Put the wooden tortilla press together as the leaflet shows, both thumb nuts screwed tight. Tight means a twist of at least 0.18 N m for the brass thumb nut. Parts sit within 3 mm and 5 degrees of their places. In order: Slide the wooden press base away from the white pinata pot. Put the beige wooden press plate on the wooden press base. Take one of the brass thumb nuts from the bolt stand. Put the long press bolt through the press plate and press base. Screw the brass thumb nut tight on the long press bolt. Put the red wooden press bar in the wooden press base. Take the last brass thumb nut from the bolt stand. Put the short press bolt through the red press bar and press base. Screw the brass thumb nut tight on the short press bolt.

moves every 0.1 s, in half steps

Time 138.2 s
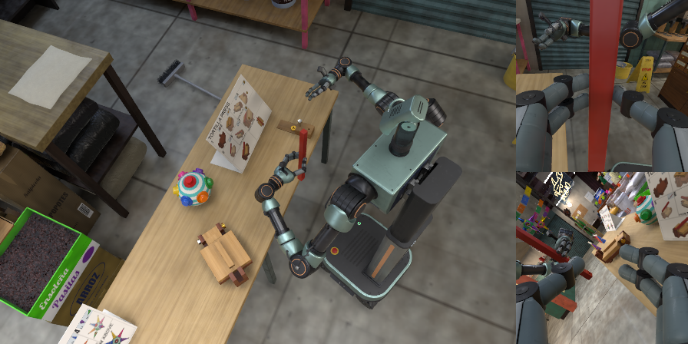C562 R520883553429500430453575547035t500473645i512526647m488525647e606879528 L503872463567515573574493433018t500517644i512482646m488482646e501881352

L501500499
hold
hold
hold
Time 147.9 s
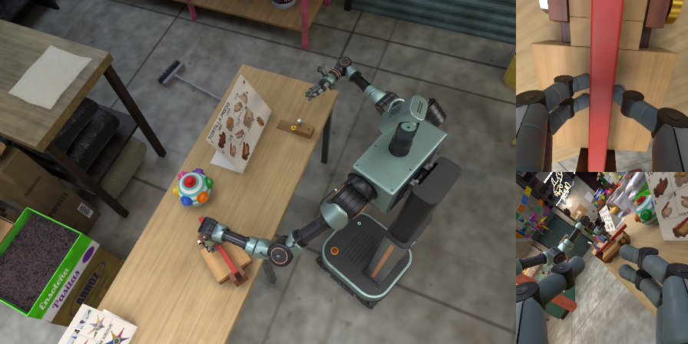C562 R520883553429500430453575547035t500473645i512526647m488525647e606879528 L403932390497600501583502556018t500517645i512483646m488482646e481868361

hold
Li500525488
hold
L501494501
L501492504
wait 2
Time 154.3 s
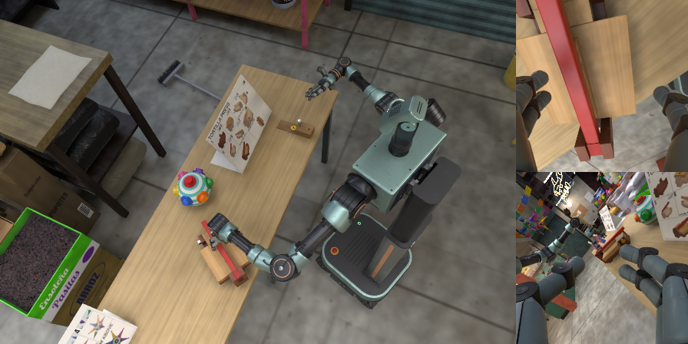C562 R520883553429500430453575547035t500473645i512526647m488525647e606879528 L416920389497600501594503533110t500564646i512437647m488437647e484854342

L614520544499580499500t500493500i500511500m500511500
L615520545499582499500t500494500i500511500m500511500
L607518542500576497500t500494500i500512500m500512500
L585514536500562497500t500493499i500512496m500512496
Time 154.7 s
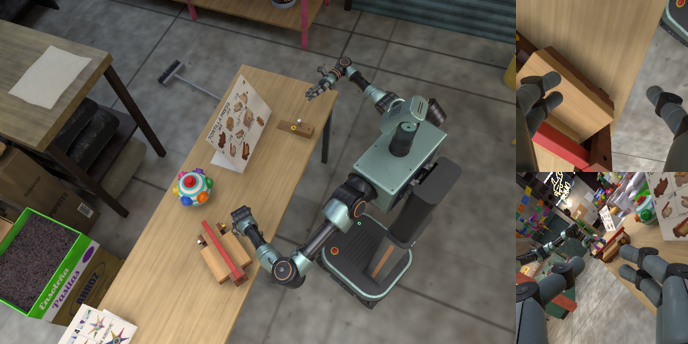C562 R520883553429500430453575547035t500473645i512526647m488525647e606879528 L441925399498600501596502471086t500555646i512452647m488452647e486845335

L554508522501540499500t500493499i500512492m500512492
L527502509501518499500t500492500i500513485m500513485
L507498498500504500500t500491497i500511487m500512487
Lt500491494i500503493m500504493
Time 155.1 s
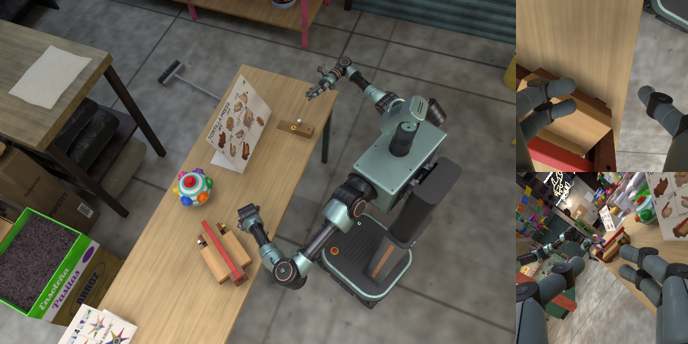C562 R520883553429500430453575547035t500473645i512526647m488525647e606879528 L446926401499600502591502459059t500545644i512469632m488469632e487846334

Lt500491490i500503497m500503497
Lt500487487i500502499
Lt500487495m500505498
L503498497t500501501m500501500
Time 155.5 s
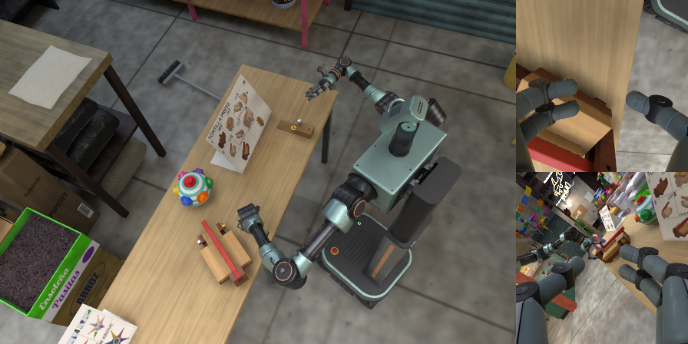C562 R520883553429500430453575547035t500473645i512526647m488525647e606879528 L446926401499600502591502459042t500530633i512470631m488472630e487846334

Lt500502498
Lt500501495
Lt500497495
Lt500499499i500502499m500502499
Lt500499500i500501500m500500499
Lt500498499i500503499m500503499 B503496497
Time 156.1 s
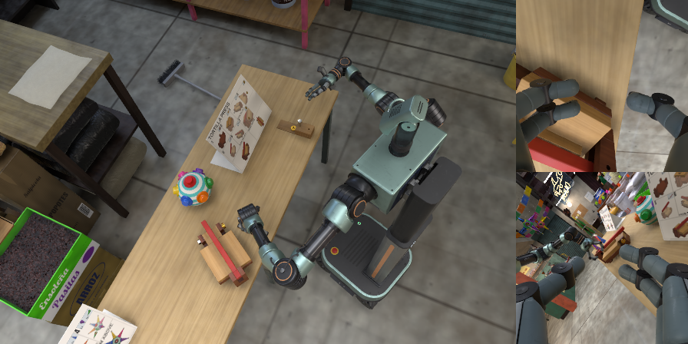C562 R520883553429500430453575547035t500473645i512526647m488525647e606879528 L446926401499600502591502459043t500532630i512471630m488472630e487846334

Lt500493497i500506498m500506498 B509490493
Lt500499500i500499501m500499501 B516482488
B523474483
B529466478
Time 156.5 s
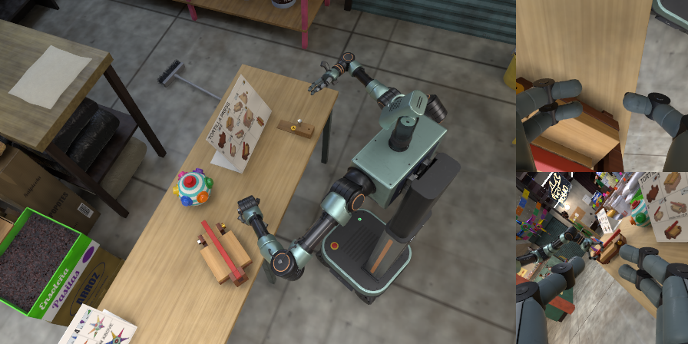C562 R525883564427500432455575549035t500473645i512526647m488525647e610878537 L446926414499600502590502456039t500529629i512473630m488473630e485847347

Lt500501500i500498500 B533461475
B538456471
B541451468
B543449466
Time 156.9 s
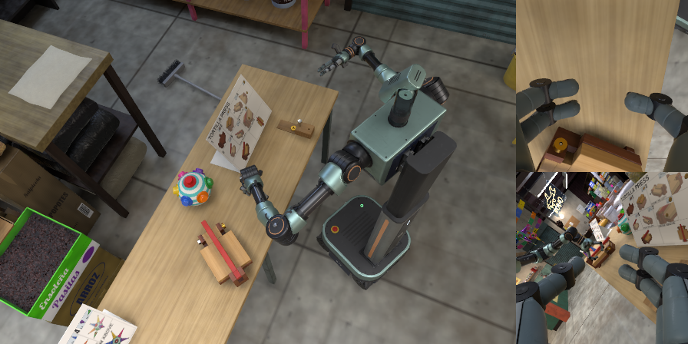C562 R537883589422500437458575552035t500473645i512526647m488525647e622879559 L448926445499600502587502450042t500530629i512471631m488471631e482846380

B544447465
B545446464
B545446464
B543449466
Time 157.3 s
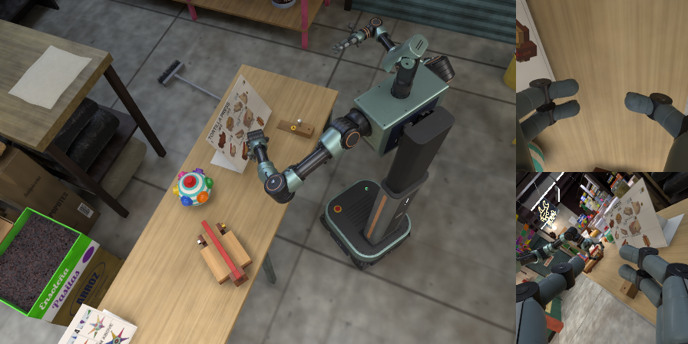C562 R561883628415500447465575556035t500473645i512526647m488525647e639879585 L455926496499600502580501440042t500530629i512471630m488471631e481846421

B542450467
B538455470
B534460473
B529465477
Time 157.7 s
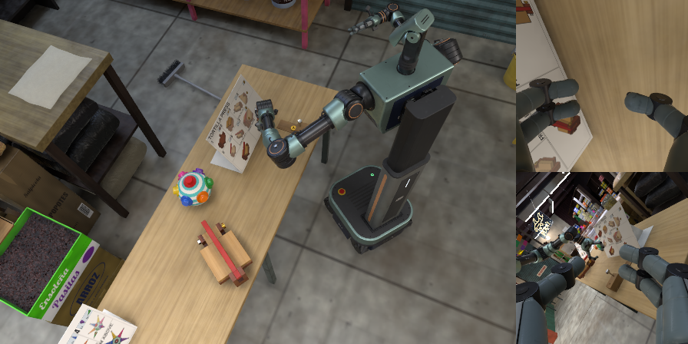C562 R583884656411500455470575559035t500473645i512526647m488525647e656879605 L466926534499600501575501433042t500530629i512471630m488471631e484846457

B524471481
B519478486
B512487491
hold
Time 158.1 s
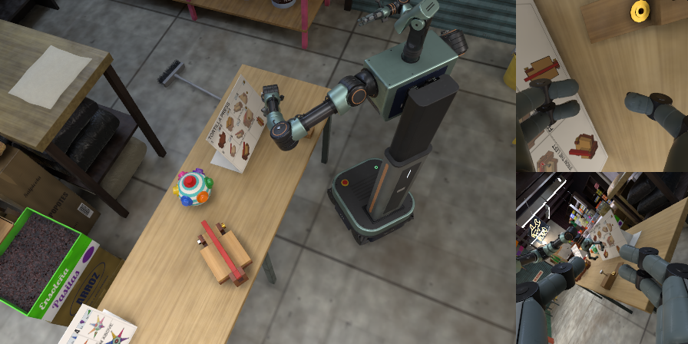C562 R595883669409500459472575560035t500473645i512526647m488525647e666879615 L472926552499600501571501430042t500530629i512471630m488471631e487845474

hold
hold
hold
hold
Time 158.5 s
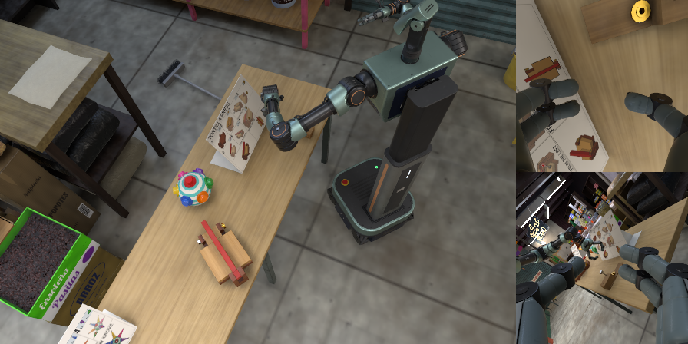C562 R594883668409500459473575561035t500473645i512526647m488525647e666879615 L471926551500600502571502430042t500530629i512471630m488471631e487846475

hold
hold
hold
hold
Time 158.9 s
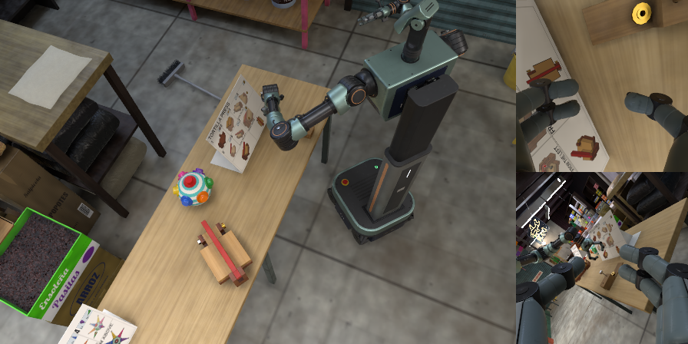C562 R594883669409500459473575560035t500473645i512526647m488525647e666879615 L472926552500600502571502430042t500530629i512471630m488471631e487846475

hold
hold
L526514505500528500500
L548532511499556501500
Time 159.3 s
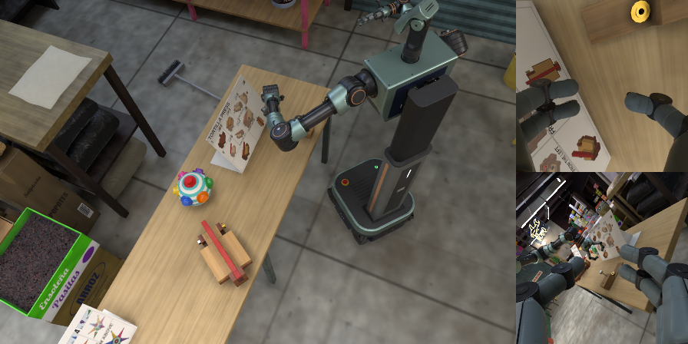C562 R594883669409500459473575561035t500473645i512526647m488525647e666879615 L473927552500600502566501425042t500530629i512471630m488471631e488850475

L565544513499572501500
L570548515499578501500
L574550516497584500500
L572548517497582500500
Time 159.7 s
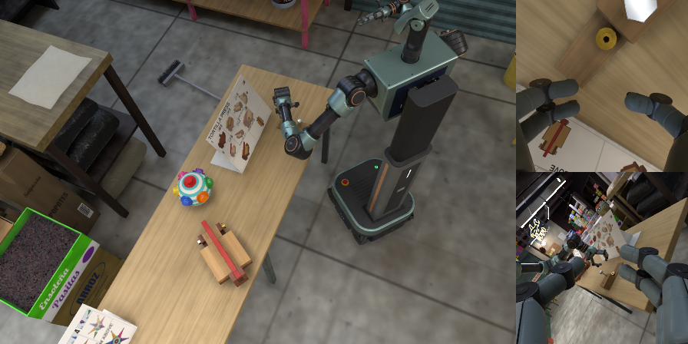C562 R594883669409500459473575561035t500473645i512526647m488525647e666879615 L485937555500600501524501403042t500530629i512471630m488471631e504874477

L561540515499570501500
L545532511499554501500
L523516502499528501500
L507504498500510500500
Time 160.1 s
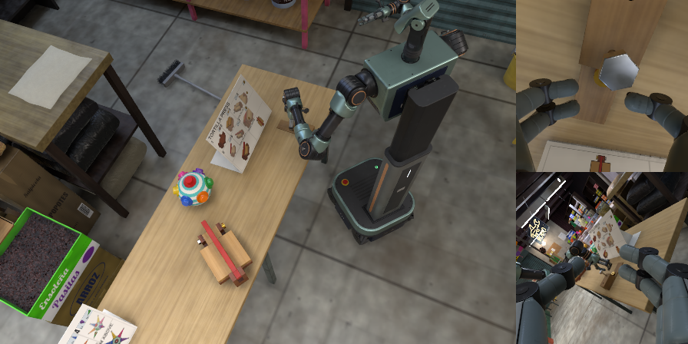C562 R595883669409500459473575561035t500473645i512526647m488525647e666879615 L497945558500600499478499403042t500530629i512471630m488471631e517887481

hold
hold
hold
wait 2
L501500499
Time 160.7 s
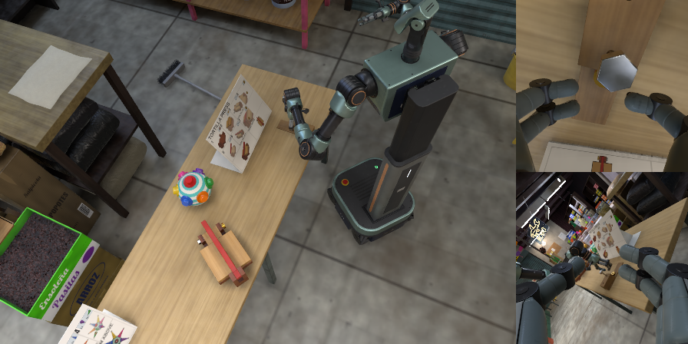C562 R594883669409500459473575561035t500473645i512526647m488525647e666879615 L497945558500600500477500403042t500530629i512471630m488471631e517887480

hold
hold
hold
L499522499500498500500
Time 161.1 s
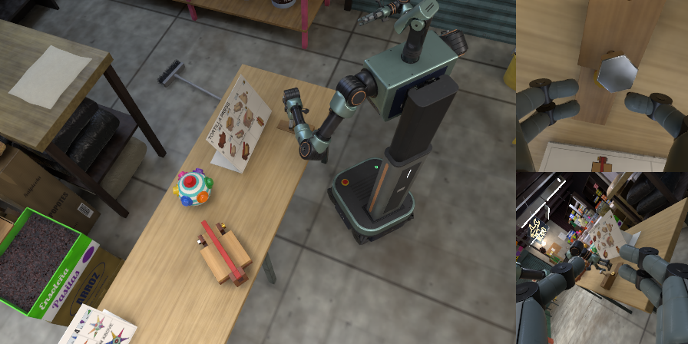C562 R594883669409500459473575561035t500473645i512526647m488525647e666879615 L497945558500600500477500403042t500530629i512471630m488471631e517887481

L496546499
L497556497
L499550499
L500532500
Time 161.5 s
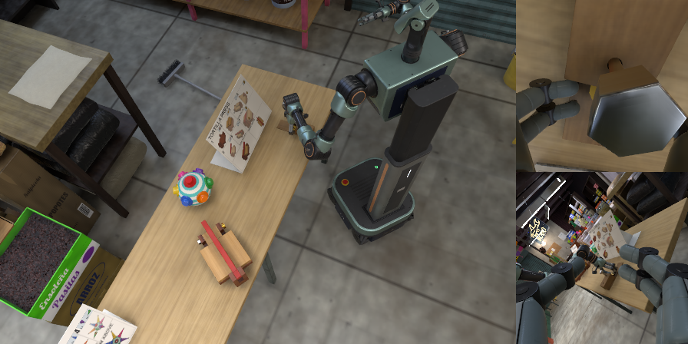C562 R594883669409500459473575561035t500473645i512526647m488525647e666879615 L496956558500600499478499403042t500530629i512471630m488471631e522891483

L501516499
L501506499
hold
hold
Lt500495500i500504500m500504500
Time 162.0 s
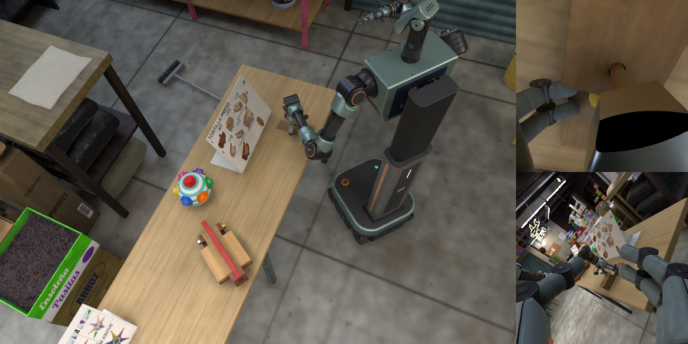C562 R594883669409500459473575561035t500473645i512526647m488525647e666879615 L496958558500600499478499403042t500530629i512471630m488471631e524892483

Lt500494500i500505500m500505500
Li500505500m500505500
Lt500497500i500505500m500505500
Li500505500m500505500
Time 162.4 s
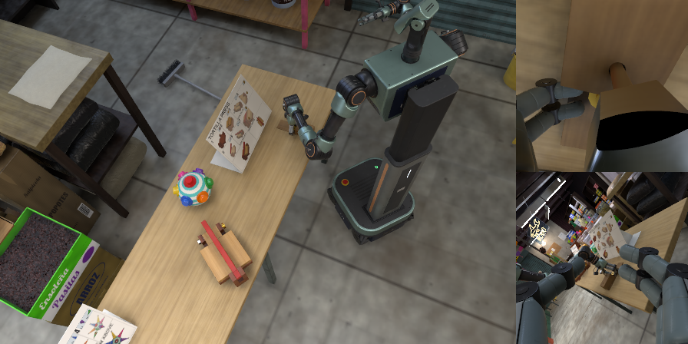C562 R594883669409500459473575561035t500473645i512526647m488525647e666879615 L496958558500600499478499403031t500524629i512476630m488477631e524892483

Lt500498500i500505500m500505500
Lt500497500i500505500m500505500
Lt500497500i500505500m500505500
Lt500501500i500502500m500505500
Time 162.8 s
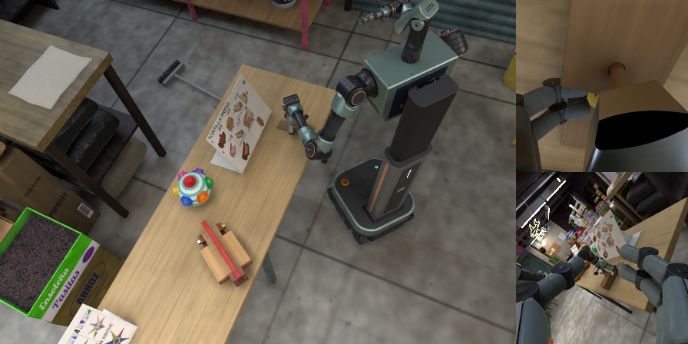C562 R594883669409500459473575561035t500473645i512526647m488525647e666879615 L496958558500600499478499403024t500522630i512481631m488482631e524891483

Li500499500m500505500
Lm500505500
Lm500505500
Lt500497499i500501499m500501499
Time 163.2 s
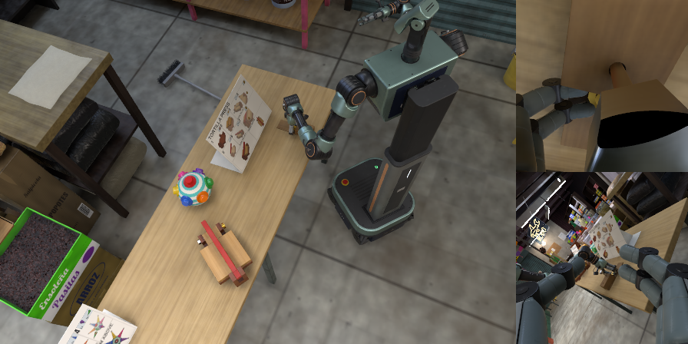C562 R594883669409500459473575561035t500473645i512526647m488525647e666879615 L496958558500600499478499403023t500524630i512480631m488487631e524891483

Lt500495499i500503499m500501499
Lt500496499m500500499
R498502493499500499500t500499500i500501500m500501500 Lt500497499m500502499
R484522471489500495500 L501492499t500497499
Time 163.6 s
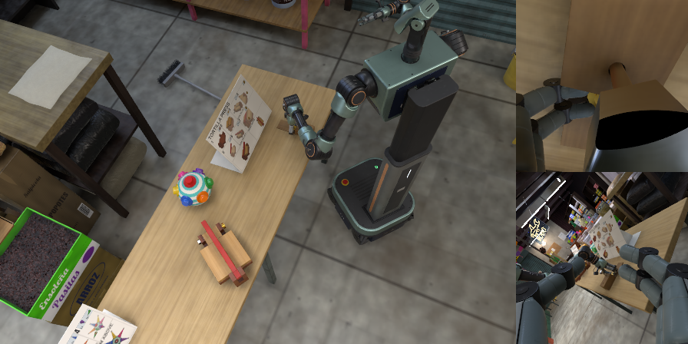C562 R594883668409500459473575560035t500473645i512526647m488525647e666879615 L496958558500600499478499403021t500522630i512481630m488487631e524891483

R468544447474500489500t500498500i500502500m500503500 L500484500
R454560430467500485500t500498500m500502500 L500480500i500503499m500503499
R448566422463498484500t500497500i500502500m500503500 L501476499
R448568419462498482500t500498500 L500452497t500497499
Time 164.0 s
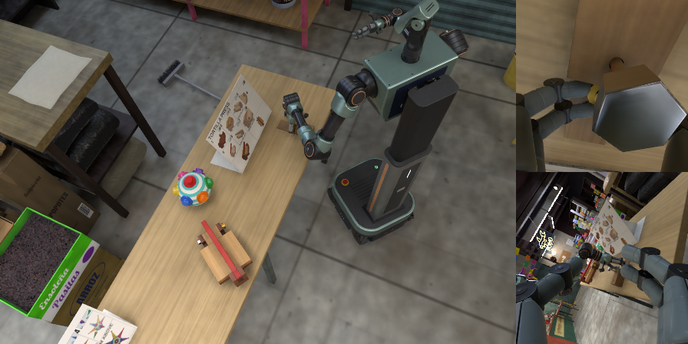C562 R585895655409500458481589542040t500471645i512528647m488528647e663888604 L496955558500600500478500403021t500522630i512481630m488487631e522890483

R449570420462500482500 L500426497
R451570422462500482500 L501414499
R451568422463498484500 L503410497t500496498m500503498
R459554436470498485500 L501412499i500503499
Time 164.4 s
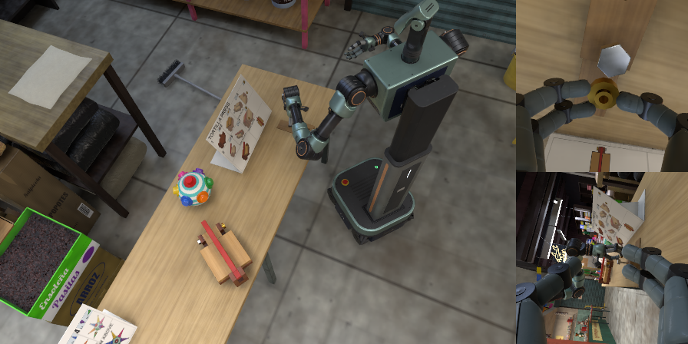C562 R574910639409500458492599515042t500470645i512529647m488529647e657895592 L496938558500600500478500403021t500522630i512482630m488487631e512883479

R471544450477500489500 L506416503500500497500t500495498i500504499m500504498
R485524472487500493500 L527442529504496482500
L552472559511494463500
L570486580515492450500
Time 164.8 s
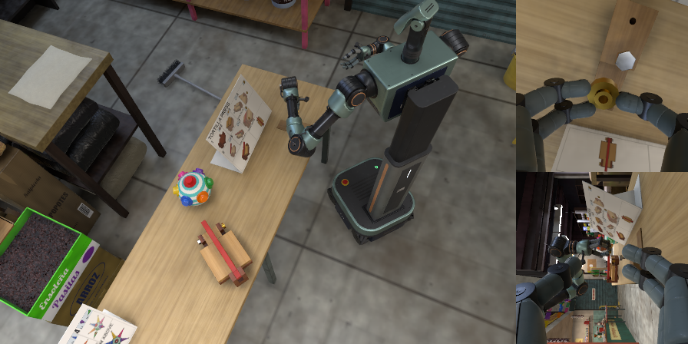C562 R570916632410500457498600504042t500470645i512529647m488529647e654897587 L501926564513599503480506402020t500522629i512482631m488487631e506880484

L576488585516492446500
L581488589516490443500t500497499i500503498m500503498
L579488585516490443500
L582486588518490445500
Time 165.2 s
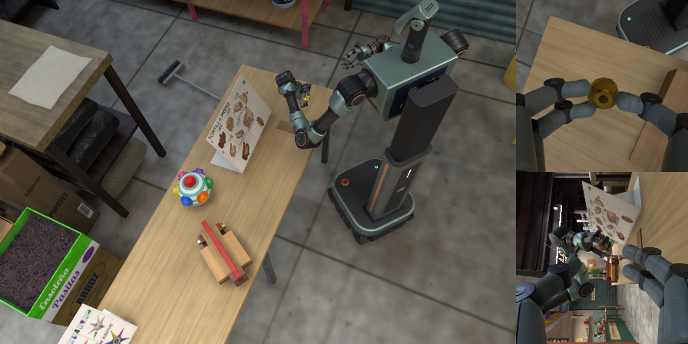C562 R570916633410500457498600504042t500470645i512529647m488529647e654897587 L519924583550585516493522403020t500522630i512482630m488487631e514890499

L582486588518490445500t500496498
L583488589518490445500i500504499m500504498
L582488588518490445500
L582490588518490445500
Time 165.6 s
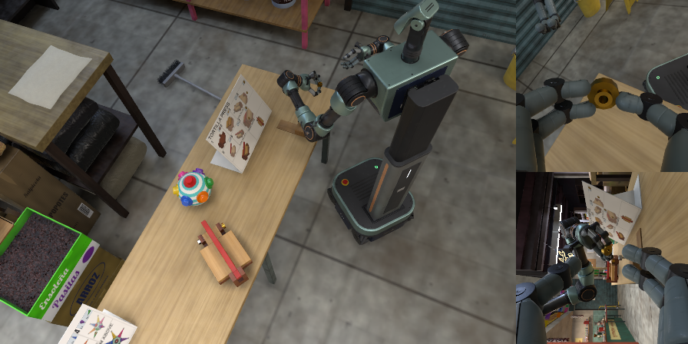C562 R570916633410500457498600504042t500470645i512529647m488529647e654897587 L537920602578556529511533406020t500522629i512482631m488487631e525896513

L582490588518490445500
L583490589518490445500
L580492586516490446500
L570494571513492455500
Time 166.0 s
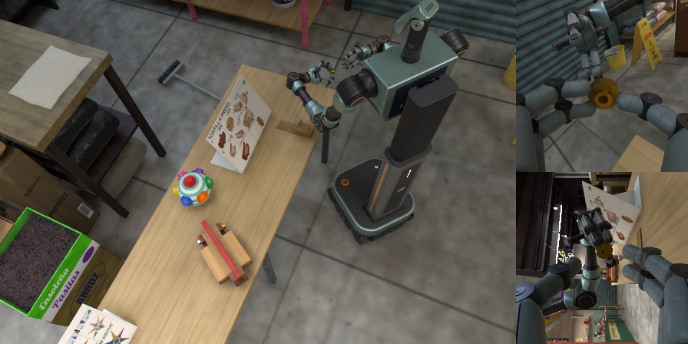C562 R570916633410500457498600504042t500470645i512529647m488529647e654897587 L554917621591517539531535412020t500522629i512482631m488487631e537898528

L556494554511494466500
L527496526505496483500
L509496506t500497499i500503498m500503498
hold
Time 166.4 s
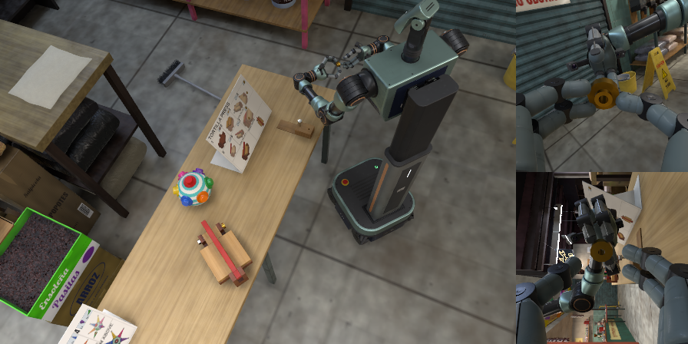C562 R570916633410500457498600504042t500470645i512529647m488529647e654897587 L561916629591500542540534415020t500522629i512482631m488487631e542897534

hold
Lm500503499
hold
hold
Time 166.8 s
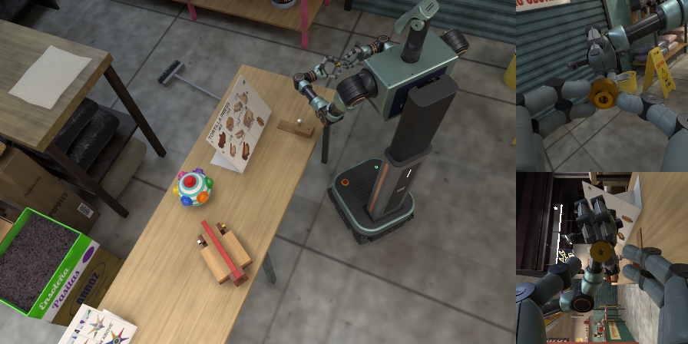C562 R570916633410500457498600504042t500470645i512529647m488529647e654897587 L561916629591500542540534415020t500522630i512482630m488487631e542897534

R500498500
hold
R501498499
hold
L501498499
R491496492
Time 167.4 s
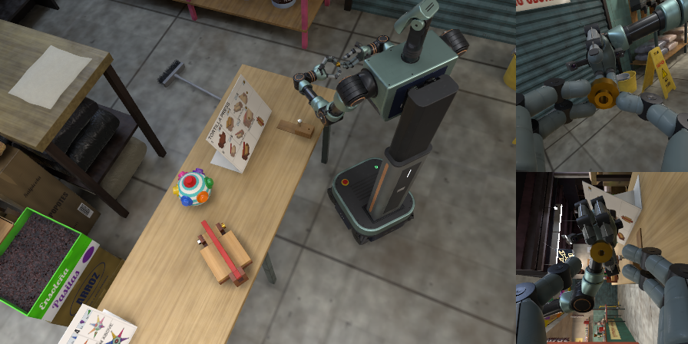C562 R570916633410500457498600504042t500470645i512529647m488529647e654897587 L561916629591500542540534415020t500522630i512482630m488487631e542897534

R471494481
R464492476
R473494482
R484498490
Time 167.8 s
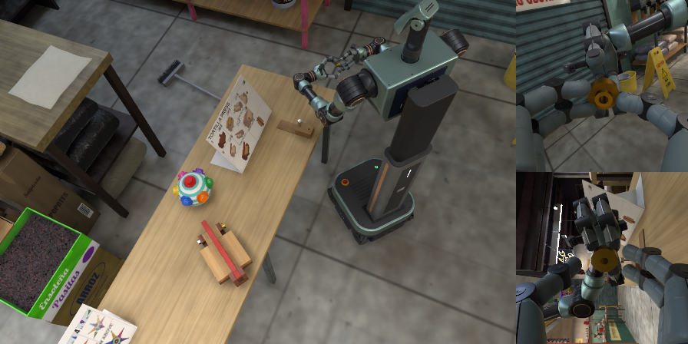C562 R564915629410500457498600504042t500470645i512529647m488529647e651897584 L561916629591500542540534415020t500522630i512482630m488487631e542897534

R490500493
R493498496
R496498496
hold
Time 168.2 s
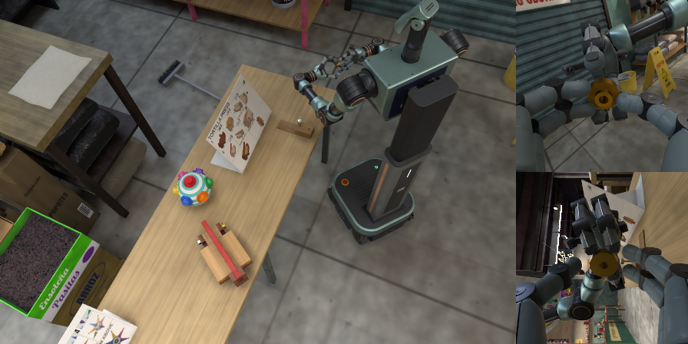C562 R562915629410500457498600504042t500470645i512529647m488529647e649897584 L561916629591500542540534415020t500522630i512482630m488487631e542897534

hold
Rt500508500i500491500m500492500
Rt500512500i500488500m500488500
Rt500512500i500488500m500488500
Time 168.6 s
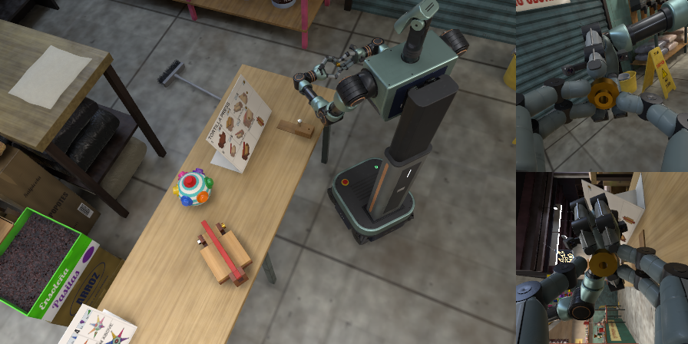C562 R562916629410500457498600504027t500478646i512523647m488522647e649897584 L561916629591500542540534415020t500522630i512482630m488487631e542897534

Rt500503499i500497499m500498499
Rt500510496i500491496m500493497
Rt500519491i500483493m500485494
Rt500526487i500477491m500479492
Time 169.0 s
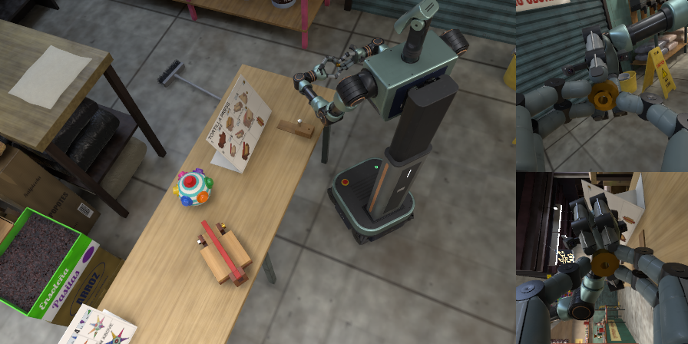C562 R562916629410500457498600504021t500482644i512521646m488520646e649897584 L561916629591500542540534415021t500522630i512483630m488486632e542897534

Rt500523489
Ri500478491m500480492 Li500501500m500504497
Rt500522490
Rt500519491i500480492m500481493
Rt500514495i500484495m500486495
hold
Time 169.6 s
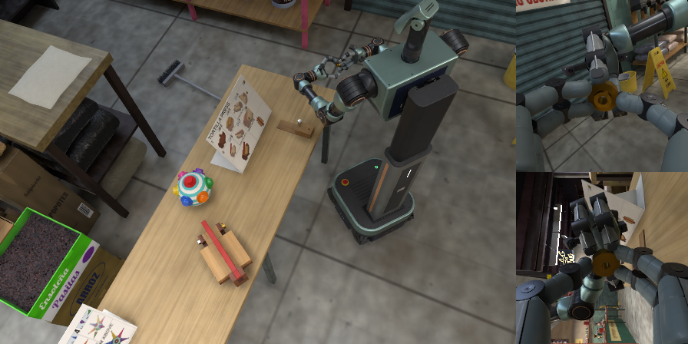C562 R562916629410500457498600504020t500483644i512520646m488520646e649897584 L561916629591500542540534415021t500522630i512483630m488485632e542897534

Lt500499500m500502499
Lt500500501i500501500m500500501
Lt500502500i500498500m500498500
Lt500503500i500497500m500497500
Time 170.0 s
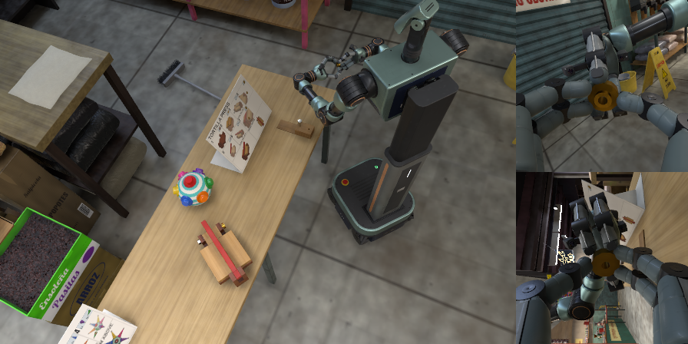C562 R562916629410500457498600504020t500482644i512520646m488520646e649897584 L561916629591500542540534415023t500523630i512482630m488484632e542897534

Lt500504499i500495500m500496499
Lt500508499i500492500m500488499
Rt500516493i500484494m500485495 Lt500510501i500492501
Lt500509501
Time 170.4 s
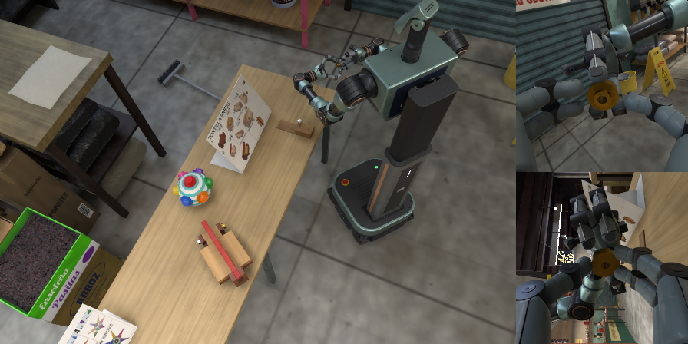C562 R562915629410500457498600504020t500482644i512520646m488519646e649897584 L561916629591500542540534415040t500531630i512474630m488474631e542897534

Rt500517493i500483494m500485495 Lt500503500
Lt500497499
hold
Rt500515494i500485495m500487496 Lt500497500m500500499
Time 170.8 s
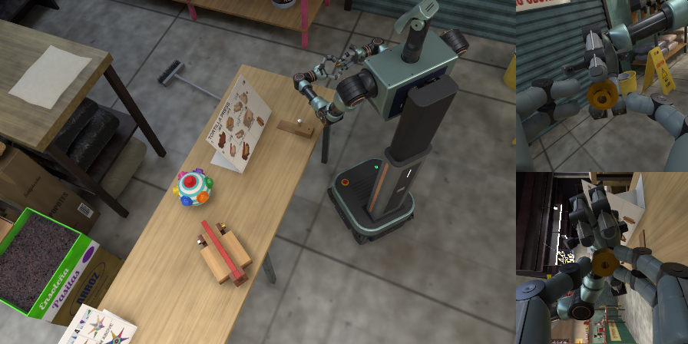C562 R562915629410500457498600504020t500482644i512519646m488519646e649897584 L561916629591500542540534415041t500530629i512472631m488471631e542897534

hold
hold
L497498497
L490498493
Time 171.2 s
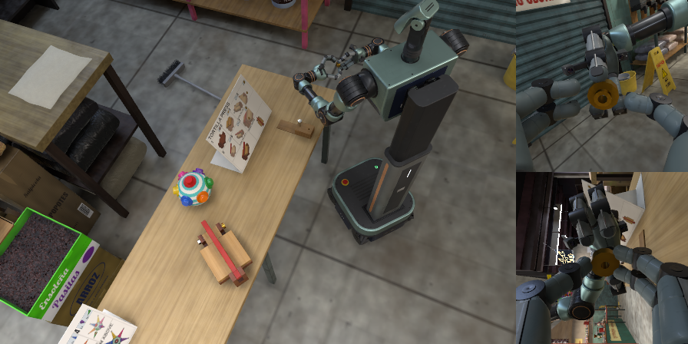C562 R562915629410500457498600504020t500482644i512519646m488519646e649897584 L561916629591500542540534415041t500530629i512472631m488472630e541897534

L479498488
L467498482
L460498478
L457498478
